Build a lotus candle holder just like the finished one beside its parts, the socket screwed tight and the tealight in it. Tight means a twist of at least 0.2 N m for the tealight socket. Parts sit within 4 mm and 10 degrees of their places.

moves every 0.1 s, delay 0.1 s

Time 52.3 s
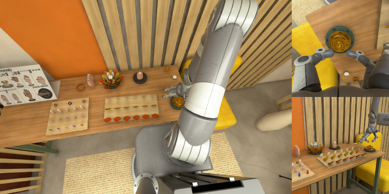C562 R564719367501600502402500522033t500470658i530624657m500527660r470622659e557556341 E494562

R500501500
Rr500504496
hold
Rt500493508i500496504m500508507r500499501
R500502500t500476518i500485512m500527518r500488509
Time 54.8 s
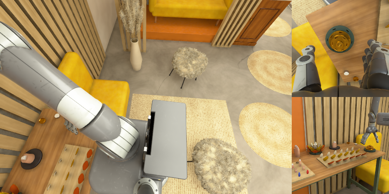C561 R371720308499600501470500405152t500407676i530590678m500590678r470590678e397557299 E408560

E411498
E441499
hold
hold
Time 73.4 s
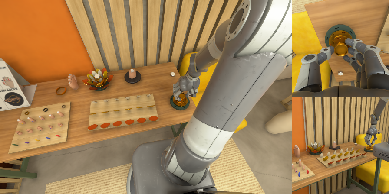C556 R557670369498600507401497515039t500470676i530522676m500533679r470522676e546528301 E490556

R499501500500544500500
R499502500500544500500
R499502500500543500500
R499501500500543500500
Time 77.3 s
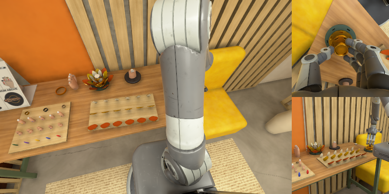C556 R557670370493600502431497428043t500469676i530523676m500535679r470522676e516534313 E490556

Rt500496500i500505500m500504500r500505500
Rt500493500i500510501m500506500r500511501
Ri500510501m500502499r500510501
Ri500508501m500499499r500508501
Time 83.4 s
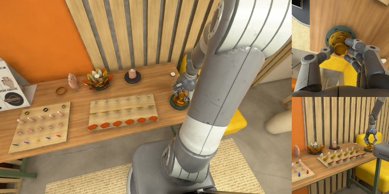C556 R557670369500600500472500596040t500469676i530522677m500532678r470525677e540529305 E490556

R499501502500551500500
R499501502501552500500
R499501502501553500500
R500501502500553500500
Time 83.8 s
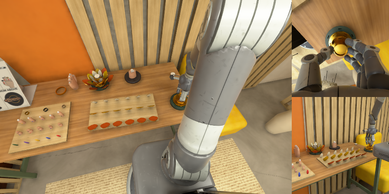C556 R556670369500600500549500587040t500469676i530522677m500532678r470525677e536529306 E490556

R500501502500553500500
R500501502500553500500
R500501502500553499500
R501501502500553499500
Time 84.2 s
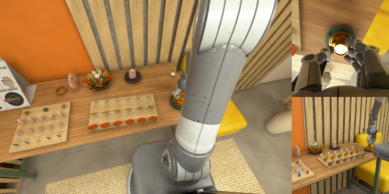C556 R556670369500600499597500523040t500469676i530522677m500532678r470525677e532529307 E490556

R501501502501552500500
R501501502501553500500
R501501502500553500500e492501499
R501501501500553500500
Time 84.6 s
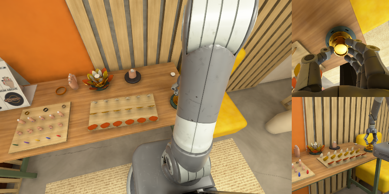C556 R556670370499600500584500445040t500470676i530522677m500533678r470525677e528530308 E490556

R502501501500553499500
R502501500500554499500
R502501500500555500500
R501501500500555500500
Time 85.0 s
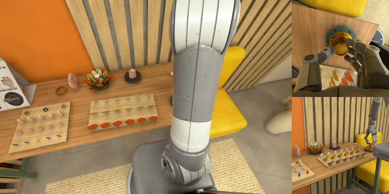C556 R556669370500600500516500401040t500470676i530522677m500533678r470525677e522531310 E490556

R501501500500555500500
R501501499500555500500
R500501499500552500500
R500501499500532500500
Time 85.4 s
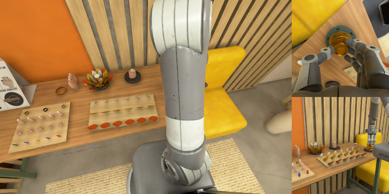C556 R556669370500600500438500422040t500470676i530522677m500533678r470525677e513534312 E490556

R500501499500510500500
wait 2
Rt500504499m500495499
Rt500501500m500500501
Rt500498500i500502500m500502500r500502500
Rt500497500i500503500m500503500r500503500
Rt500496499i500505500m500504499r500505500
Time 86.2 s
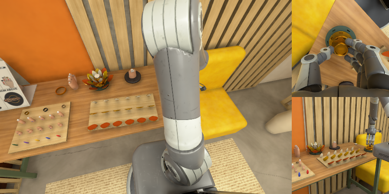C556 R556669370500600500431500428043t500468676i530523677m500534679r470526677e512534312 E490556

Rt500493500i500511501m500507500r500508501
Rt500494500i500511501m500503500r500508501
Rt500496500m500499500
hold
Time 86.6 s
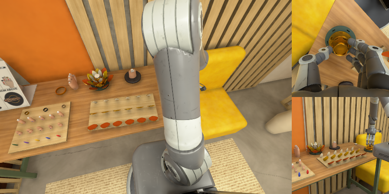C556 R556669370500600500431500428054t500462676i530533678m500539678r470534678e512534312 E490556

Ri500502500r500502500
R500501500500487500500
R500502500500465500500i500501500
R501502500500450500500i500501500
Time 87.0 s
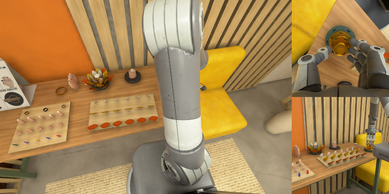C556 R556669370500600500444500417053t500461676i530536678m500537678r470536678e515533312 E490556

R500501500500445500500
R500501500500445500500
R500501500500445500500
R500501500500445500500
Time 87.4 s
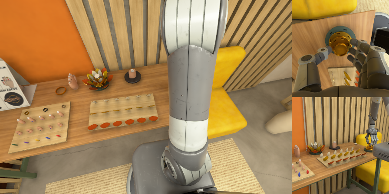C556 R556670370500600500524500403053t500461676i530536678m500537678r470536678e523531310 E490556

R500501500500445500500
R500501500500446500500
R500501500500447500500
R500501500500448500500
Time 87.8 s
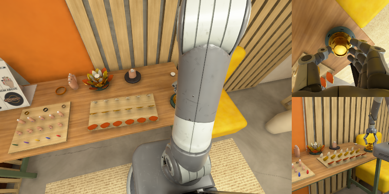C556 R556670370500600500589500454053t500461676i530536678m500537678r470536678e528530308 E490556

R500501500500448501500
R500501500500448501500
R500501500500448500500
R500501500500448500500
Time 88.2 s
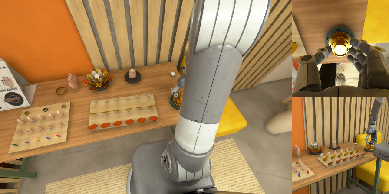C556 R556670370500600500595500533053t500461676i530536678m500537678r470536678e533529307 E490556

R500501500500448500500
R500501499500448500500
R500501499500448500500
R500501500500447500500
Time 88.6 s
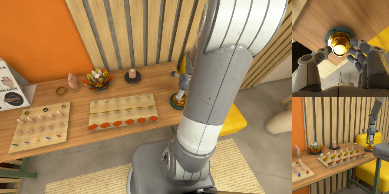C556 R556670370500600500541500591053t500461676i530536678m500537678r470536678e537529305 E490556

R501501500500447500500
R501501500500448500500
R500501500500448500500
R500501500500448500500
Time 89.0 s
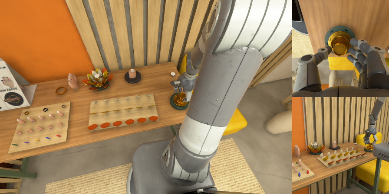C556 R556670370500600501461500592053t500461676i530536678m500537678r470536678e541529304 E490556

R500501500499448500500
R500502500499448500500
R500502501500448500500
R500501500500448500500
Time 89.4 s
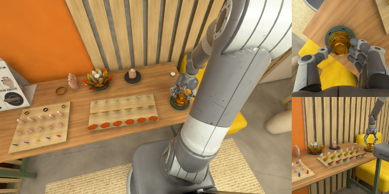C556 R556670370500600500406500535053t500461676i530536678m500537678r470536678e544529304 E490556

R500501499500448500500
R500501500500448500500
R500501500500460500500t500509500i500492500m500495500r500492500
R500501500500482500500t500510500i500490500r500490500
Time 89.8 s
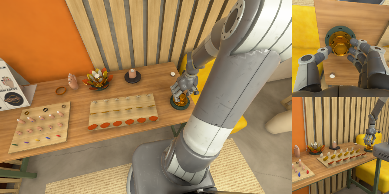C556 R556670370500600500409500459052t500461676i530536678m500537678r470536678e548529303 E490556

R500501500500496500500t500505500i500495500m500495500r500495500
Rt500505500i500496500m500495500r500496500
Rt500502499i500499500m500499499r500499500
Rt500506498i500498499m500497499r500498499
Rt500510497i500497499m500495498r500497499
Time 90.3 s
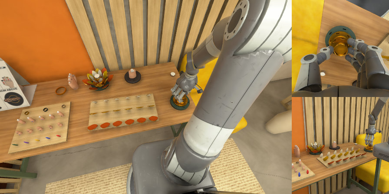C556 R556670370500600500413500451041t500468676i530528678m500533678r470528678e548529303 E490556

Rt500510497i500497499m500494499r500497499
R499501500500512500500i500497500r500497500
R499501500500534500500t500509498m500493499
R499501500500549500500
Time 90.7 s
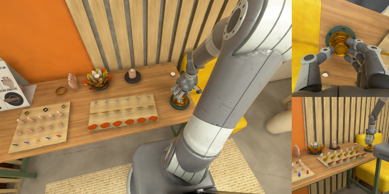C556 R557670370500600500404500473040t500470675i530524677m500533678r470524677e547529304 E490556

R499501500500553500500
R499501500500553500500
R498501500500553500500
R498501501500553500500
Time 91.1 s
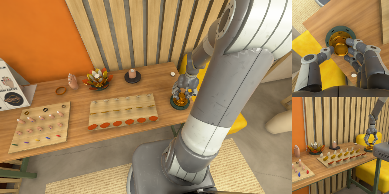C556 R557670369500600500414500551040t500469676i530524677m500533678r470524677e543529304 E490556

R499501501500553500500
R499501501500553500500
R499501502500553500500
R499501502500553500500
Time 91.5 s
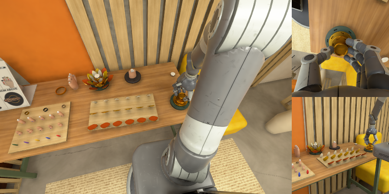C556 R557670369500600500478500598040t500469676i530524677m500532678r470524677e540529305 E490556

R499501502501554500500
R499501502501553499500
R500501502500553500500
R500501503500553500500
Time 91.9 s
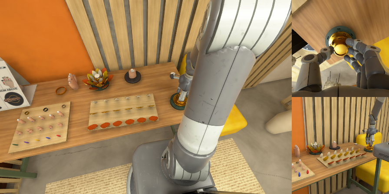C556 R556670369500600500556500583040t500469676i530524677m500532678r470524677e536529306 E490556

R501501503500553500500
R501501502500553500500
R501501502500554500500
R501501502500554499500
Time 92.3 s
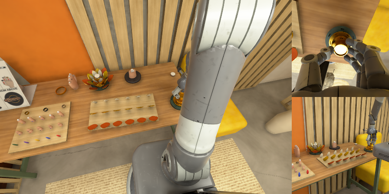C556 R556670369499600499599501516040t500469676i530524677m500532678r470524677e532529307 E490556

R501501502500553499500
R502501501501553500500
R502501501501554500500e493500499
R502501501500555500500
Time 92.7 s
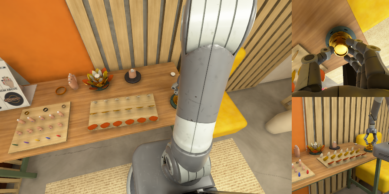C556 R556670370500600500579500439040t500470676i530524677m500533678r470524677e527530308 E490556

R502501500500556500500
R501501500500556499500
R501502500500556500500
R501502500500555500500
